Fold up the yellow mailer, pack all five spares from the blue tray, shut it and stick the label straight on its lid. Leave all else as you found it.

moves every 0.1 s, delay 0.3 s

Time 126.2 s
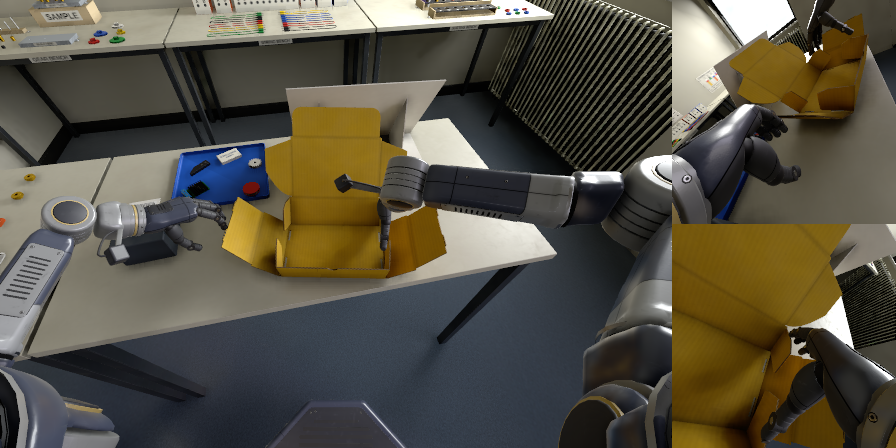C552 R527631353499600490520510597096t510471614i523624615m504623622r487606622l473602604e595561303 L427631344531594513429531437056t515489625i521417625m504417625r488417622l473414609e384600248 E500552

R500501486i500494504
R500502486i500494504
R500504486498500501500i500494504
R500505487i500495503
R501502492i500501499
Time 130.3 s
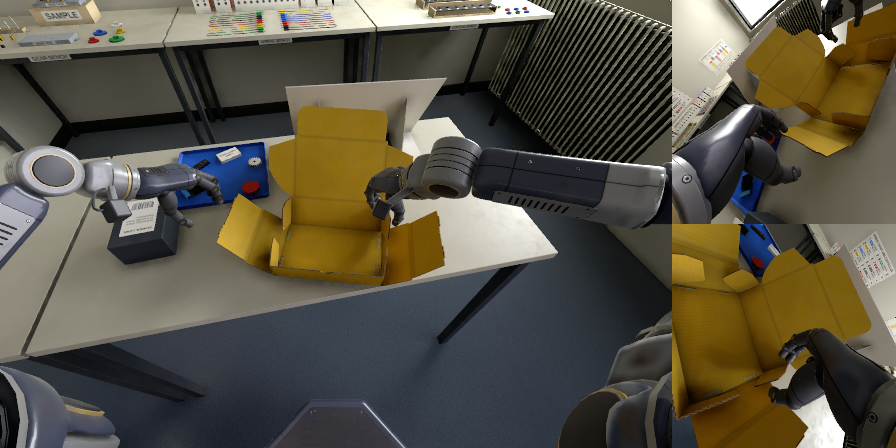C552 R526618351512599508440501580047t515516624i523578625m506578625r490540566l478539560e606551294 L431610345514599509435516426056t515489625i521417625m504417625r488417622l473414609e375580253 E500552

R504505498501482499500m500503501l500500501 L552508483500495501500
R503506497501482500500 L554510482499494501500
R503506498501482500500 L554510481499494501500e512500537
R504506498502481499500 L554510482499494501500e519505544
R504506498502481499500 L554510482499494501500e526510549
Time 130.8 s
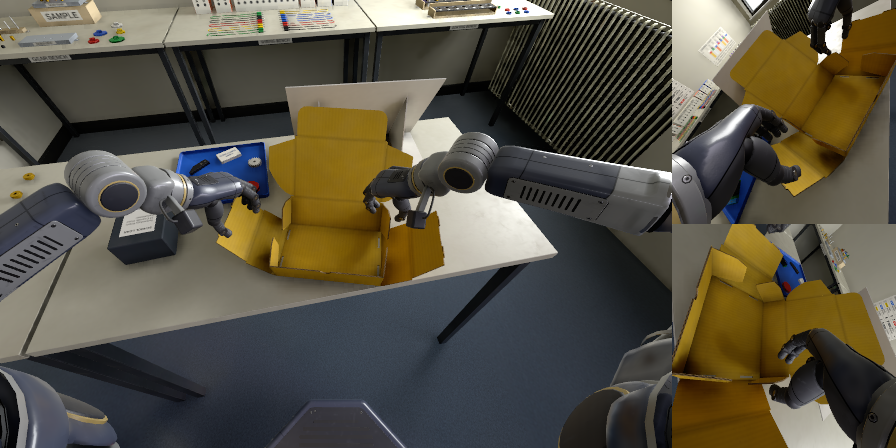C552 R527619352511598516417500555042t515519624i524575625m506576625r490540566l478539559e609553290 L451611340508599509440512421056t515489625i521417625m504417625r488417622l473414609e375575261 E500552

R503506498501482500500 L554510482500494501500e535513552
R503506498501482500500 L553510482500494501500e544513552
R502504498501486499500 L539507486500496500500
L517502493500498500500
hold
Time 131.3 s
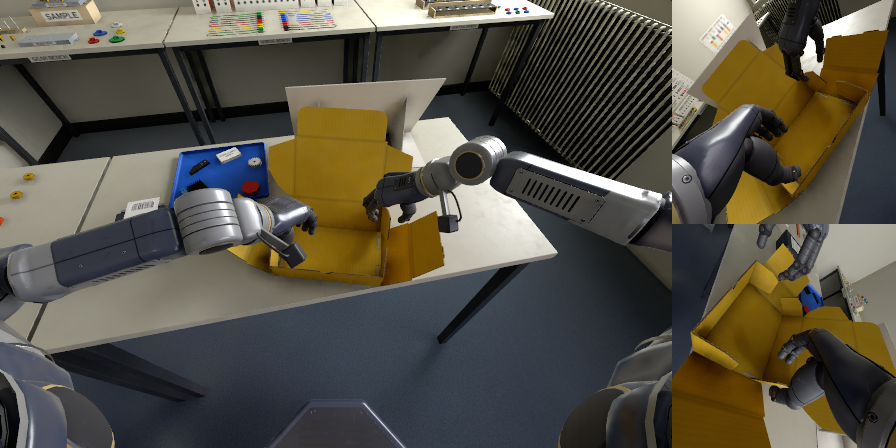C552 R528623352504598521402499520044t515517624i524576625m506576625r490540566l479539559e611563288 L483617329505600508450509414056t515489625i521417625m504417625r488417622l473414609e388578285 E500552

L498499499
hold
R500500499
R501503500 L502503499
R500516503 L507516499
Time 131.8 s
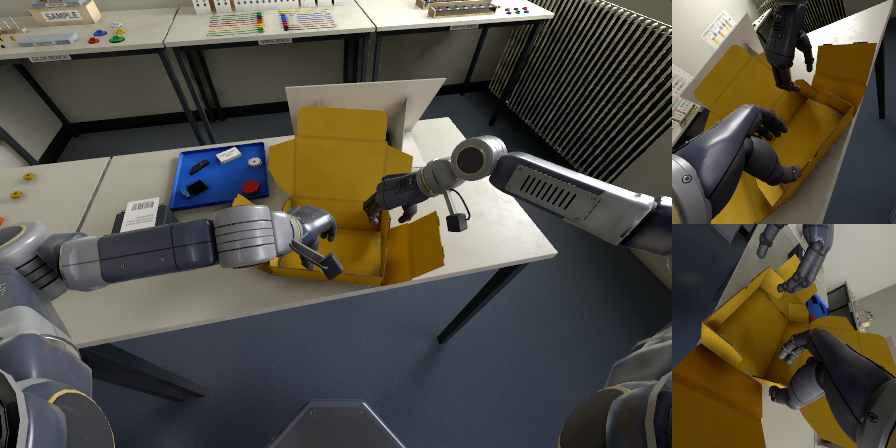C552 R529624351502597522401500511044t515517624i524576625m506576625r490540566l479539559e610566288 L491619327504600508453509412056t515489625i521417625m504417625r488417622l473414609e398581295 E500552

R499527506499500500500e493514506 L511528499
R499529506e492515506 L511530499
R499524505e493515504 L510526500
R499516503e495510503 L507521502
R499509501 L505516502
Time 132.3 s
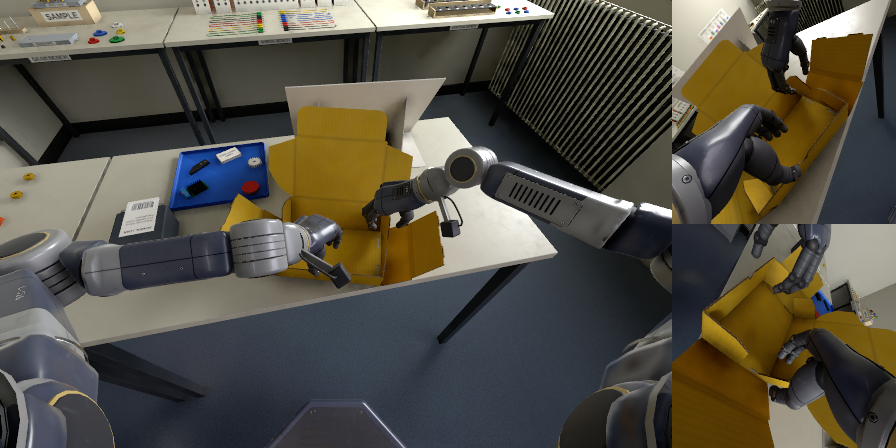C552 R529632354502598521401500511044t515517624i524576625m506576625r490540566l479539559e609570289 L494627327504600508452509413056t515489625i521417625m504417625r488417622l473414609e400585295 E500552

R499504500 L502508501
R499501499
hold
hold
hold
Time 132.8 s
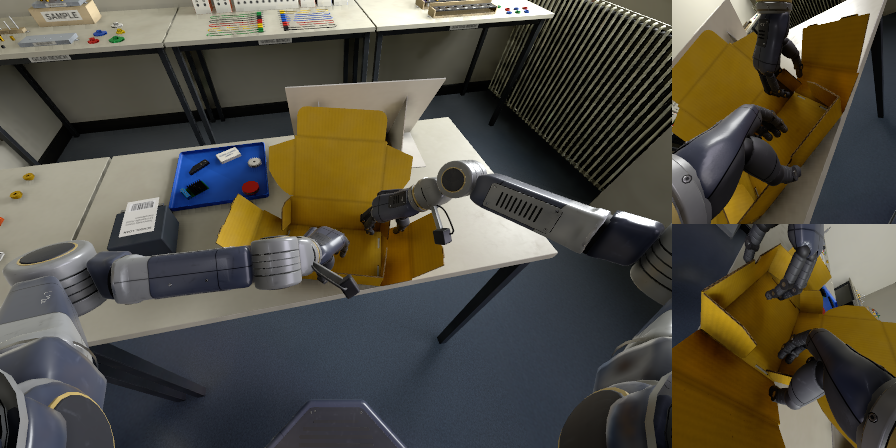C552 R528639355502598521401500511044t515517624i524576625m506576625r490540566l479539559e607574290 L497636328504600508452509413056t515489625i521417625m504417625r488417622l473414609e403591295 E500552

hold
L499499499
R499498499
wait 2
Rt500501500m500499500
Rt500505500i500496500m500495500
hold
Rt500505500i500496500m500495500
Rt500504500i500496500m500495500
Rt500503500i500496500m500495500
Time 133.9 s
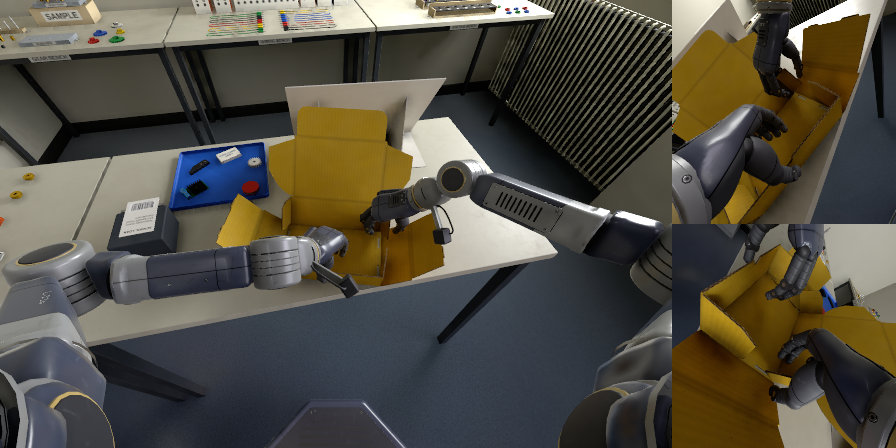C552 R528639355502598521401500511042t515518624i524575625m506575625r490540566l479539559e607574290 L497636328504600508452509412056t515489625i521417625m504417625r488417622l473414609e403590295 E500552

Rt500503500i500496500m500495500
Rt500503500i500496500m500495500
Rt500504500i500496500m500495500
Rt500504500i500496500m500495500
Rt500504500i500496500m500495500
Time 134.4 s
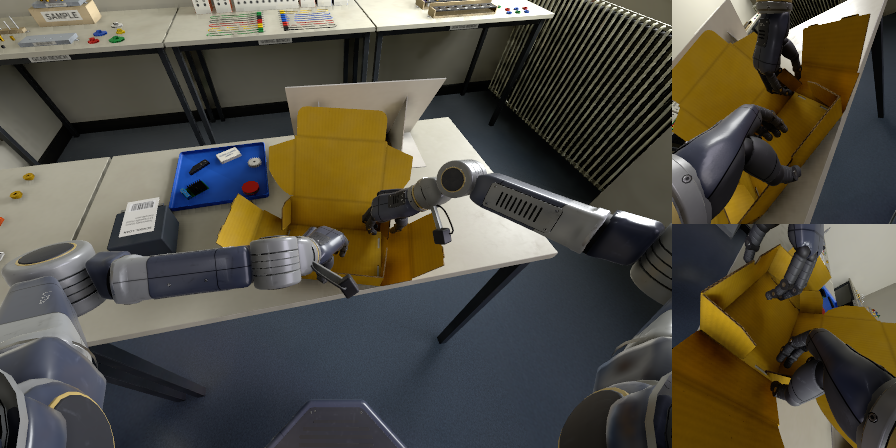C552 R528639355502598521401500511029t515524624i524569625m506567625r490540566l479539559e607574290 L497636328504600508452509412056t515489625i521417625m504417625r488417622l473414609e403590295 E500552

Rt500504500i500496500m500495500
Rt500504500i500496500m500495500
Rt500504500i500496500m500495500
Rt500504500i500496500m500495500
Rt500504500i500496500m500495500
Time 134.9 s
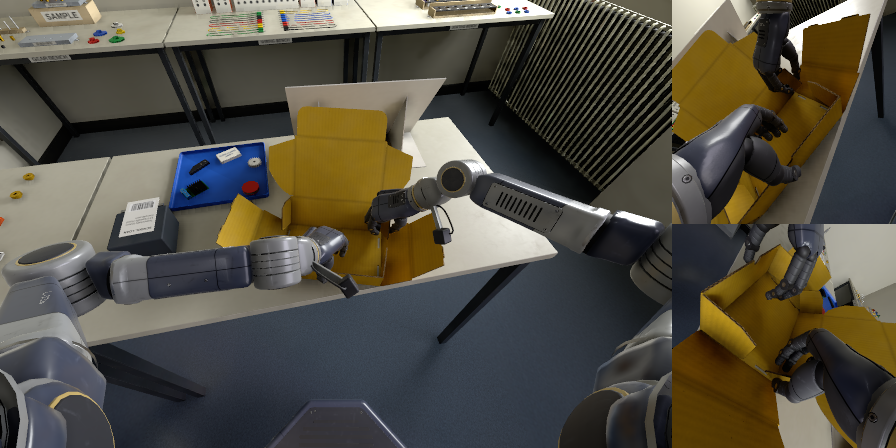C552 R528639355502598521401500511016t515530624i524562625m506559625r490540566l479539559e607574290 L497636328504600508452509412056t515489625i521417625m504417625r488417622l473414609e403590295 E500552

Rt500499500i499496500m500496500
Ri499495500
Ri500495500
Ri500495500
Rt500511497i499497498m499495497r500500499
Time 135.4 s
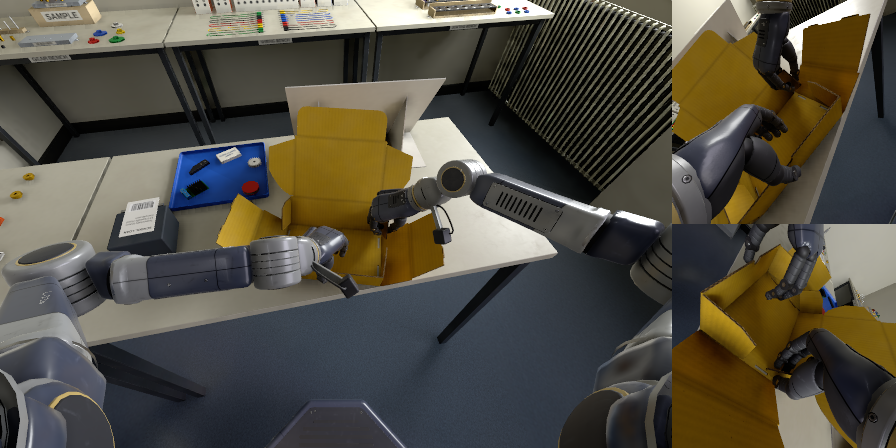C552 R528639355503598521401500511005t515533625i524556625m506552626r490540566l479539559e607574290 L497636328504600508452509412056t515489625i521417625m504417625r488417622l473414609e403590295 E500552

Rt502525491i497491495m499489494r500500497l500500498
Rt500503500i500499500m500499500r499500500l501500500
Rt501514496i499494499m499492496r500500499l500500499
Rt503526488i497487494m497486491r500501498l500500498
Rt504534482i496483491m497482488r500500497l501500497
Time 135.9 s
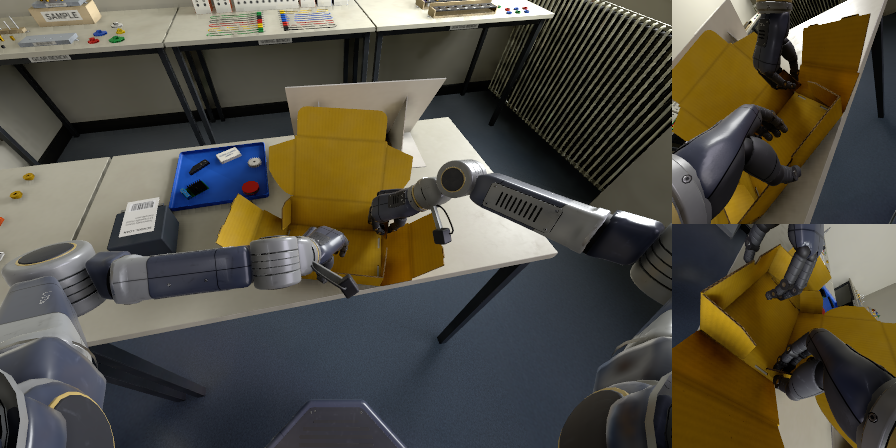C552 R528639355503598521401500511001t515534624i523550624m506550625r490540566l479539559e607574290 L497636328504600508452509412056t515489625i521417625m504417625r488417622l473414609e403590295 E500552

R500500499r500500497
Rt505533483i496483492m498482489r500500497l501501498
Ri497482491l500500498
Rr500500497l500500498
Ri495483491r500501497l500500498
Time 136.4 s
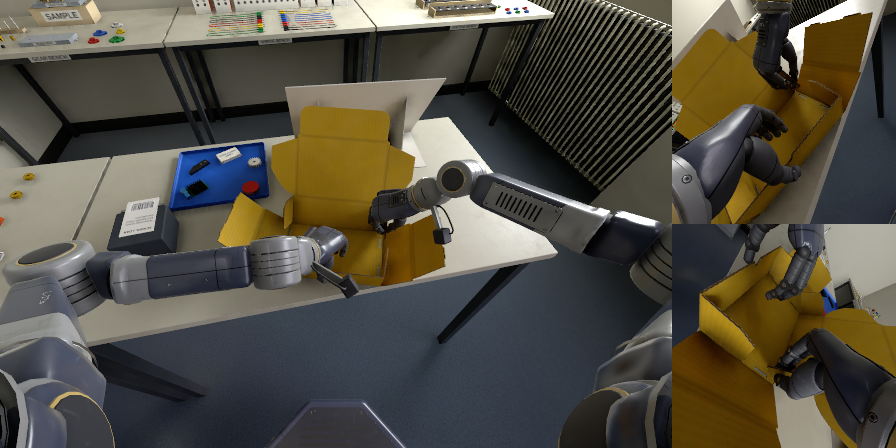C552 R528639355502598521401500511000t515537623i521549624m506549625r490540562l479539556e607574290 L497636328504600508452509412056t515489625i521417625m504417625r488417622l473414609e403590295 E500552

hold
Rr500501498l500501498
hold
Rt504533483r500501498
hold
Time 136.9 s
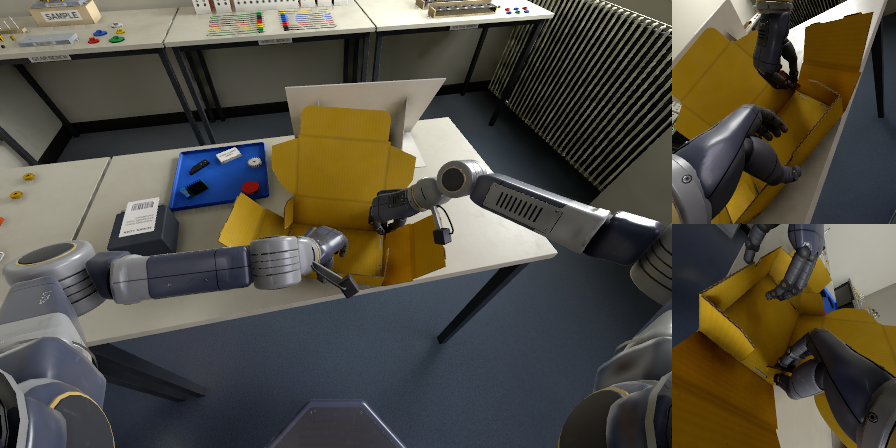C552 R528639355502598521401500511000t516537624i522549625m506549625r490541558l479540553e607574290 L497636328504600508452509412056t515489625i521417625m504417625r488417622l473414609e403590295 E500552

Rl500501499
R499501497503500500500 L500499501
R498503494507500499500 L500500503
R498505493510500499500 L500500504
R499505493511501499500 L501500504
R499505493511501499500 L501499504
R499506493511500499500e505498494 L500499504
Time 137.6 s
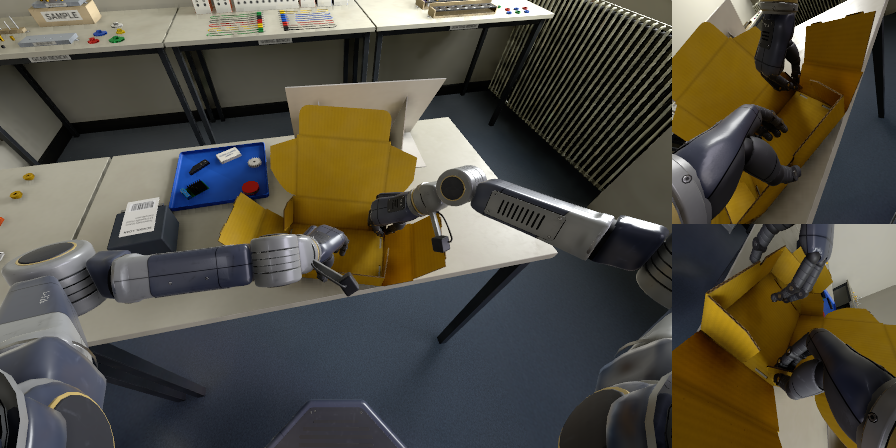C552 R528640354503596528401500511000t516537624i522549625m506548625r490542556l478542551e608574289 L497636329504600508452509412056t515489625i521417625m504417625r488417622l473414609e403590295 E500552

R499506493511500498500 L500498503
R500506494511500498500i495482490m498484490r499501500 L500498502t500500499
R499506494510500499500 L500499502
R499506494510500499500 L501499502t500499499
R499504495508500499500
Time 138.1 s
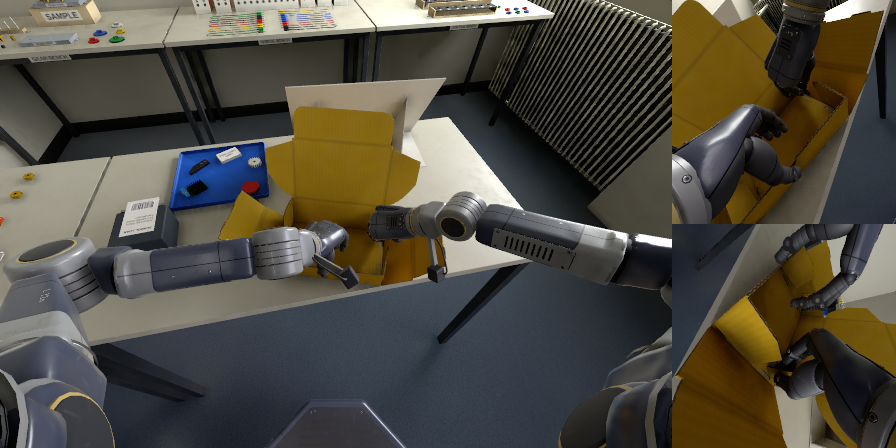C552 R527642352506588548401500512000t515537624i522549625m506548625r490542556l478542551e611574285 L497635331504600508452509412057t515490625i521417625m504417625r488417622l473414609e403590296 E500552

R499502497 L500499500
Lt500498500
hold
hold
R500500498501500500500 L501499500e501496503
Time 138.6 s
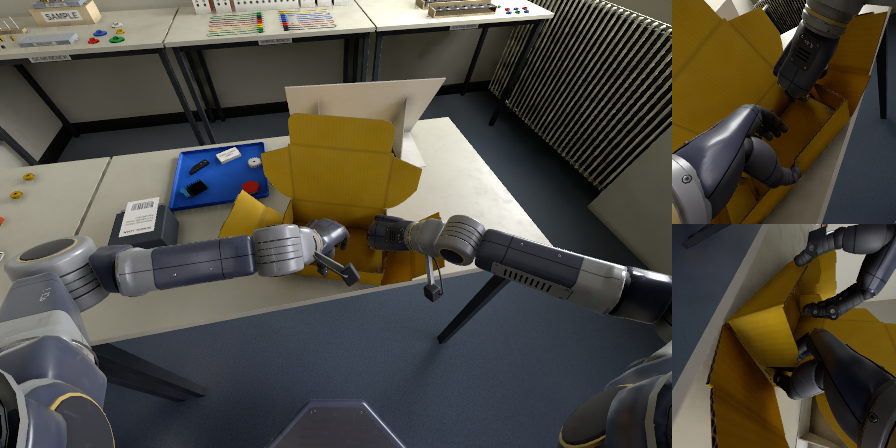C552 R527644350507580559401500512000t516537624i524548625m506548625r489543556l478542551e613583278 L497635332504600508452509413058t515490624i521417625m504417625r488417622l473414609e404589296 E500552

R500501498503500500500 L503499501500501500500t500498501
R499502498503499499500 L504500501500502500500
R499502497504500499500 L505500501500502500500
R499502497504500499500 L504499502500502500500t500497500
R499502498504500500500 L502499501
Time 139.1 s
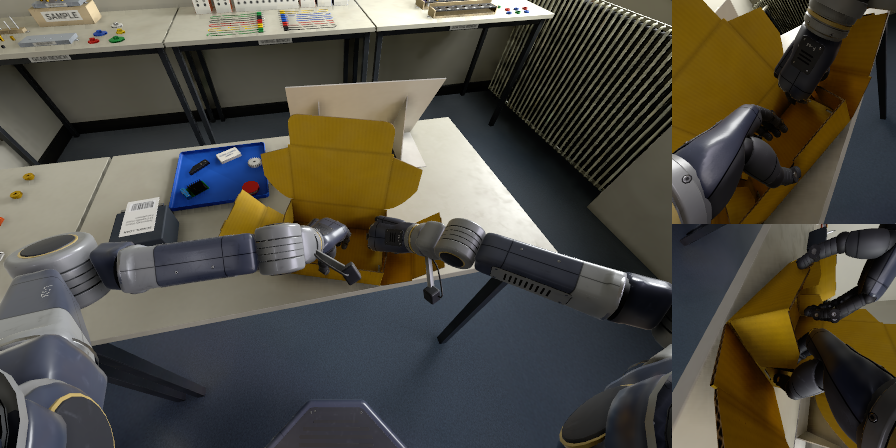C552 R527645350507579561401500512000t516537624i524548625m506548624r489543556l478542551e613585276 L498635333504600508451509413058t515490624i521417625m504417625r488417622l473414609e404588297 E500552

R500502498504500500500 L501500500
R500502497504500499500 L502500500
R499502497505500499500
R499502498505500499500 L501499500
R499502498 L501499500
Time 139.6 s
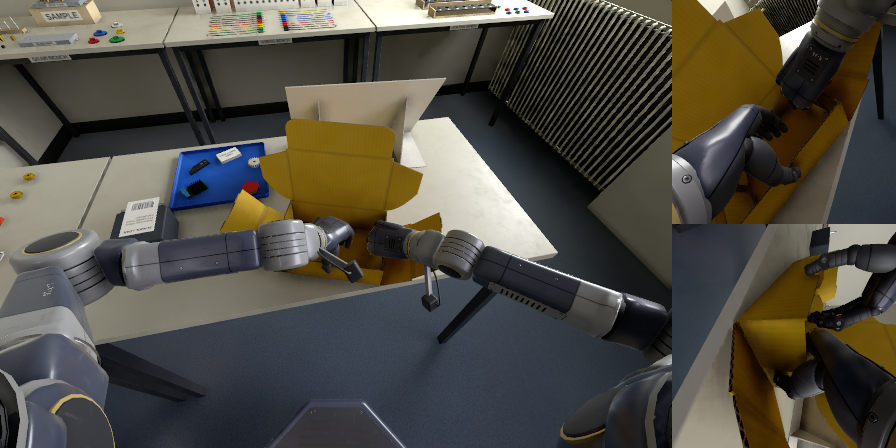C552 R527645349508574566401500512000t516537624i524548625m506548625r489543556l478542551e612592272 L500635334504600507450509414058t515490625i521417625m504417625r488417622l473414609e405588298 E500552

R500501498501500500500i494481490m498485491
R500500499 Lt501496500
hold
hold
L492488493500501500500
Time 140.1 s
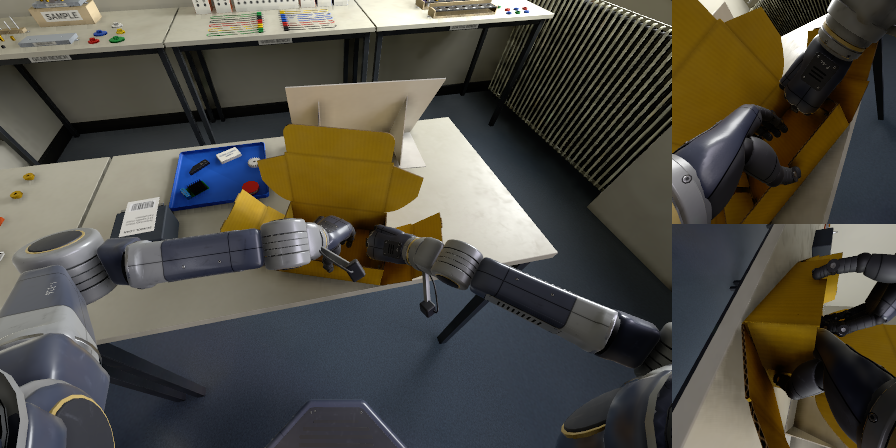C552 R527646349509570571401500512000t516537624i523548625m506548625r489543556l478542551e611597267 L500635334504600507450509414058t514490625i521417625m504417625r488417622l473414609e406588299 E500552

L484476487
L477467487t500500499e478480491
L471462492500501500500t500502500e473474487
Rt503533484i494480489 L463467500500502500500t500503500e465477476
L456476508500504499500e462481464
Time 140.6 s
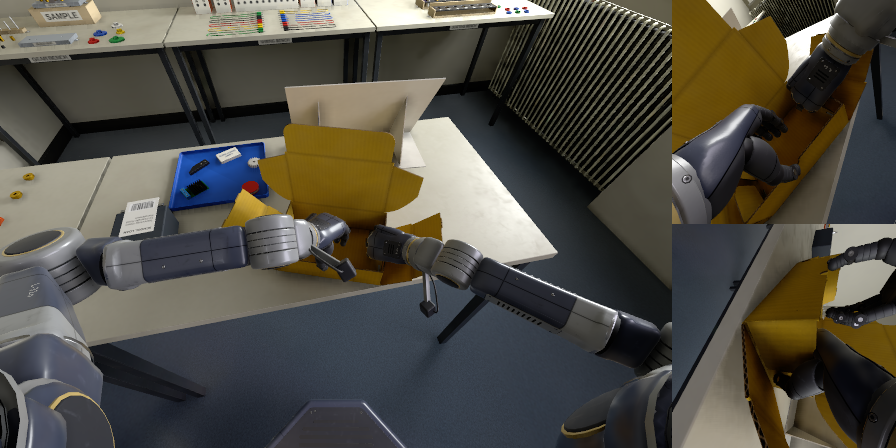C552 R527646349508570571401500512000t516537624i523548625m506548625r489543556l478542551e611597267 L496628331505600508449509415054t515487625i521417625m504417625r488417622l473414609e402586297 E500552

L451483515500505499500t500501500e462482457
L447488519500506499500e467484454
L445490520501506498500
L445490520501506498500
L446490520501507499500
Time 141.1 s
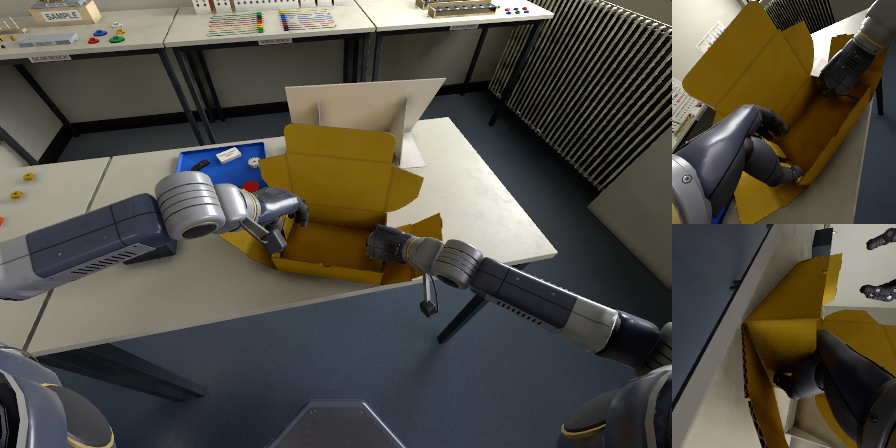C552 R527646349508570571401500512000t516536624i523548625m506548625r489543556l478542551e611597267 L476615334506600508445510417057t515489624i521417625m504417625r488417622l473414609e384574282 E500552

L446492520501507499500
L449498518501507497500
Rm498486492 L452505516501509495500
L457519513502511493500e506527495
L464531510502512491500
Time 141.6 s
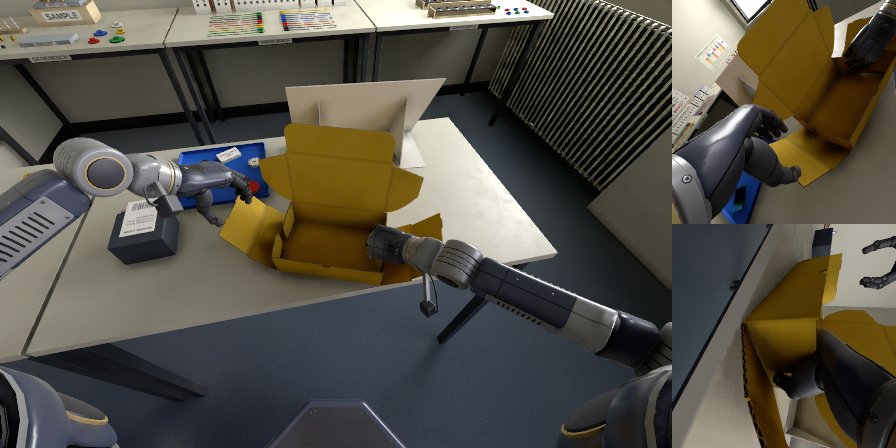C552 R527646349509570571401500512000t516536624i523548625m506548625r489543556l478542551e611597267 L443609347511599508435514426057t515489624i521417625m504417625r488417622l473414609e375573262 E500552

L476538506503512491500
L489537503503511492500
L497523501502507496500
L500507500
hold
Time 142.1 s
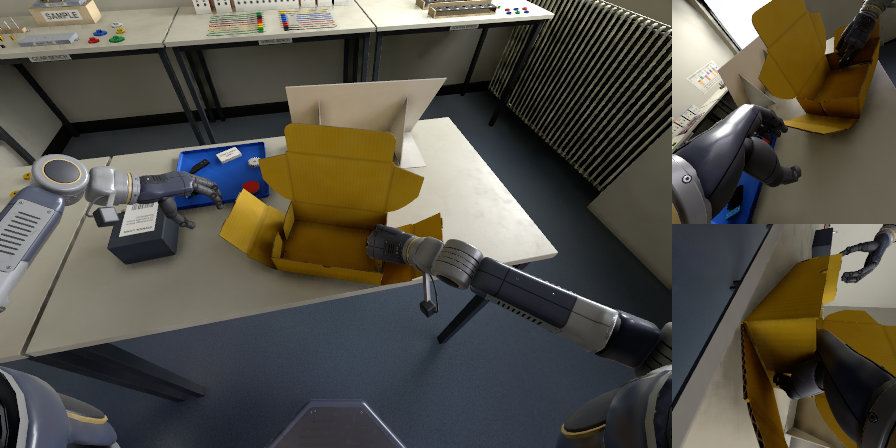C552 R527646349509570571401500512000t516536624i523548625m506548625r489543556l478542551e611597267 L425624352529595508424528441057t515489624i521417625m504417625r488417622l473414609e380589259 E500552

L501499498500500500500
R500500499 L500499499
hold
hold
R500500499502500499500i493480488
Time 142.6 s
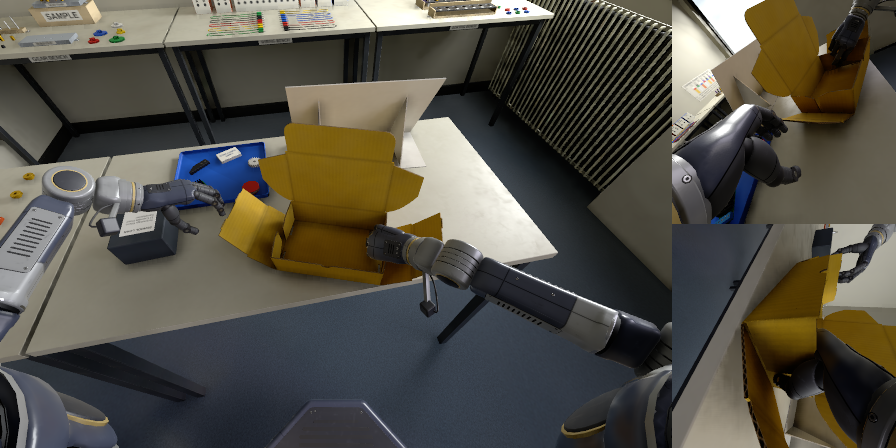C552 R527646349509570571401500512000t516536624i523548625m506548625r489543556l478542551e611597267 L424627353532595508422531445057t515489624i521417625m504417625r488417622l473414609e382593261 E500552

R500501498505500499500
R500501498506500499500
R500501498505499499500
R500502499504499499500
hold
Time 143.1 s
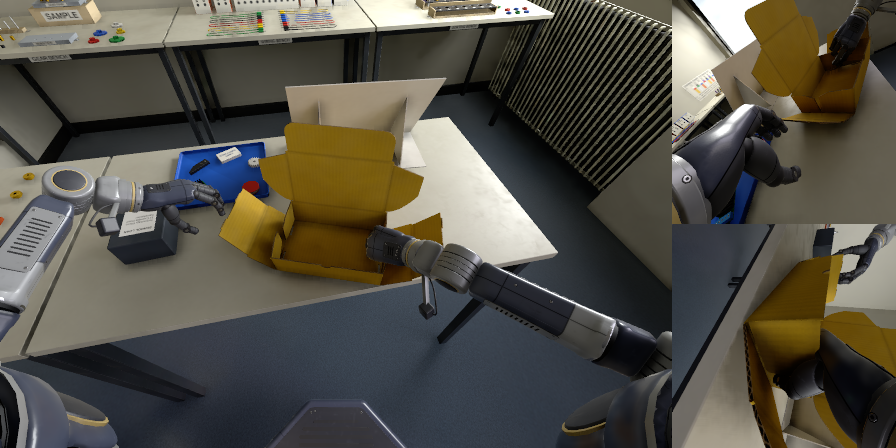C552 R527646349509567574401500512000t515536624i523547624m506547625r489543556l478542551e610600265 L424627353531595508422530445057t515489624i521417625m504417625r488417622l473414609e382593261 E500552

hold
L512476494498492507500e488479492
L525455489497484513500e479458488
R503502499 L535457483497483513500e482455493
L543472481498485510500e489460502
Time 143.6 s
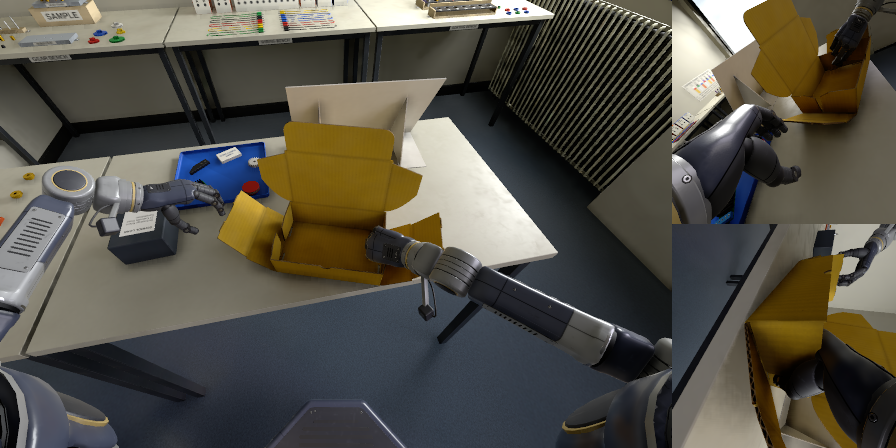C552 R527646349509565576401501511000t515536624i523547624m506547625r489543556l478542551e610601263 L425626353530595508423529443057t515489624i521417625m504417625r488417622l473414609e382593261 E500552

L551488480498488506500
L558500478499492502500
L561506477499493501500
L562508476499493501500
L561508476499493501500
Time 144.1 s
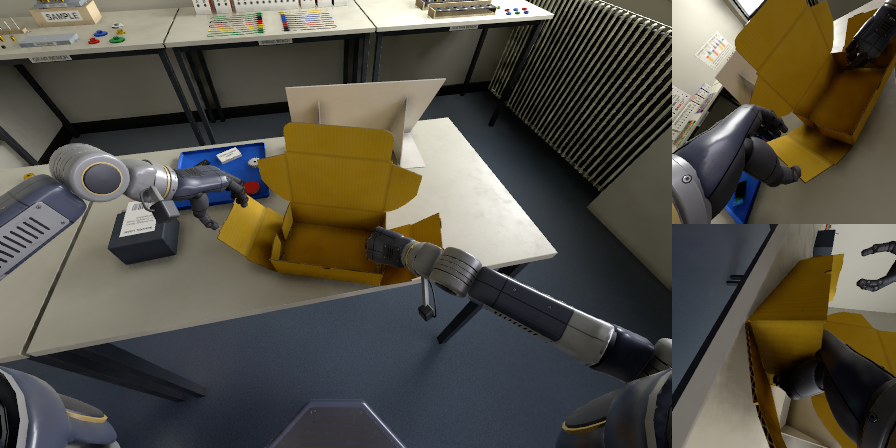C552 R527646349509565576401501511000t515536624i523547624m506547625r489543556l478542551e610601263 L447611344509599508437512423057t515489624i521417625m504417625r488417622l473414609e375572260 E500552

L560509477499493501500e531510554
L556513482499494501500e539512554
L551519487500495501500e543518547
L542530494e539523533
L532538501500498500500e531525519
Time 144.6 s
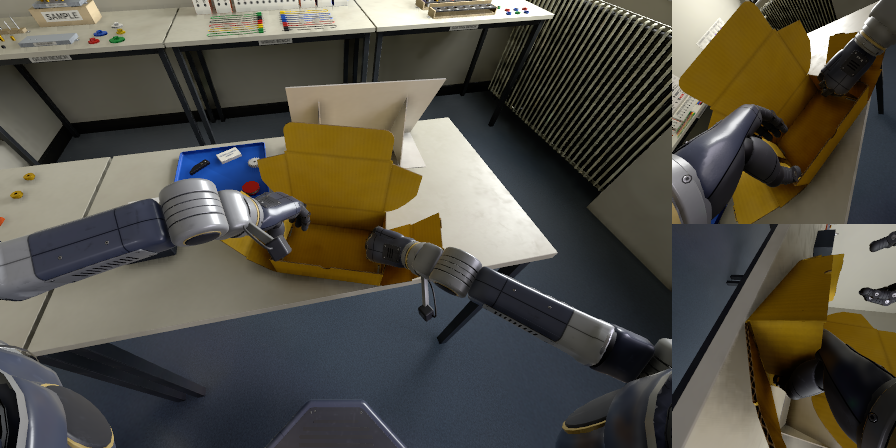C552 R527646349509565576401501511000t515536624i523547624m506547625r489543556l478542551e610601263 L480616331505600508447509416057t515489624i521417625m504417625r488417622l473414609e384573283 E500552

L522535507e522521510
L515526511
L508513511
L503503510
L501499507
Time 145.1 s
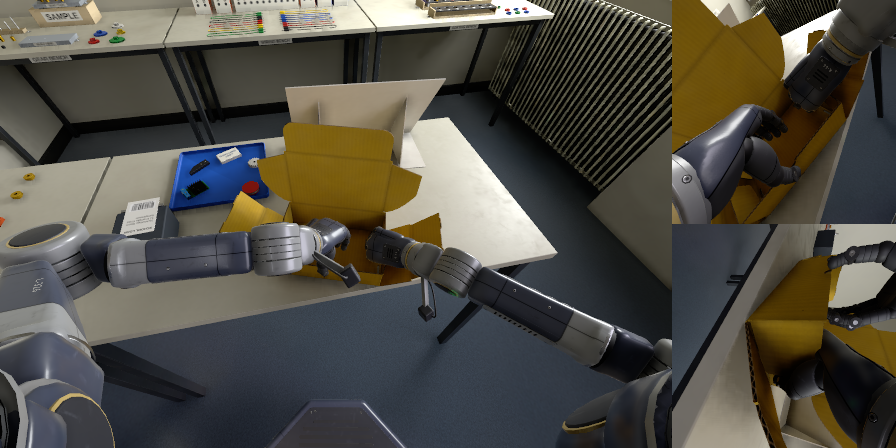C552 R527646349509565576401501511000t515536624i523547624m506547625r489543556l478542551e610601263 L498634331504600507450508414057t515489624i521417625m504417625r488417622l473414609e403584299 E500552

R500502500502500500500 Lt499495500
Lt499493500
Lt499492500
Lt499491500
R500502500500499500500 L499499501500501500500t500490500
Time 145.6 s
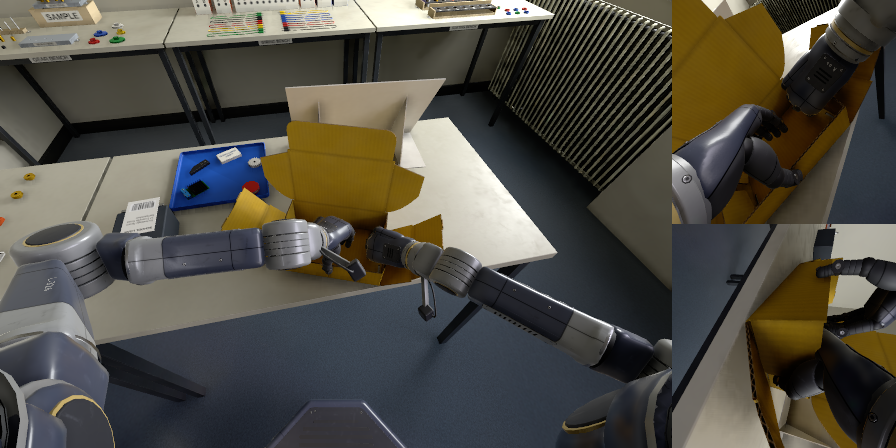C552 R527646349510565575401501512000t516535624i523547624m506547625r489543556l478542551e610602263 L500636334504600507450508414062t515494624i521417625m504417625r488417622l473414609e406586300 E500552

R500501500499499500500t504534483i493479488m498488492 L499499500500502500500t500490500
R500500500498500501500 L499499501500503500500
R499500499498500501500 Lt500492500
R499500499499499500500 L500499501501501499500
L500499501
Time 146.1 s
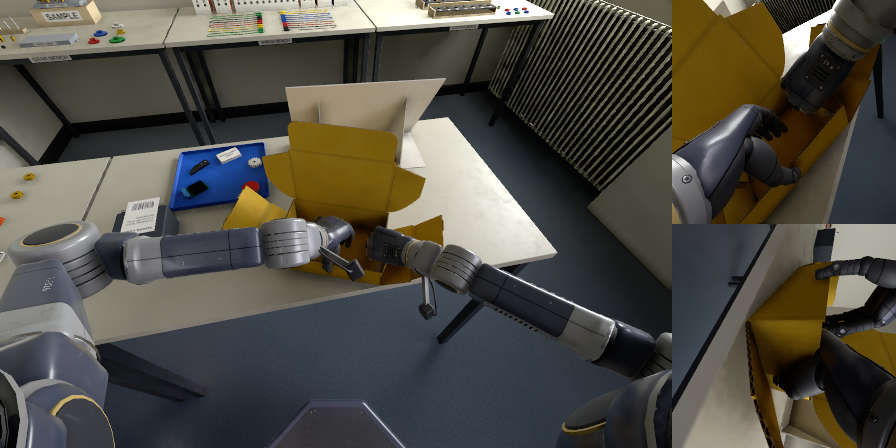C552 R527646349509567574401501512000t516535624i523547624m506547625r489543556l478542551e610600265 L500636334504600507449508414058t515491624i521417625m504417625r488417622l473414609e406586300 E500552

L500499502500501500500t501495500
L500499503t501496500
hold
hold
Lt502496500
